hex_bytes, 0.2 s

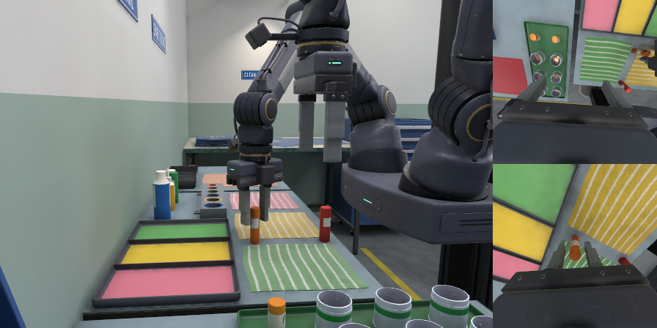R 18 233 737, 0 100 -1, 81 0 59, 38. L 99 58 503, 0 100 0, -11 0 99, 110. Base. Camera 291, 0 16 99, 100 0 0

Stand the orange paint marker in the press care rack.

800800800800800800B15800800800800800800000800800800
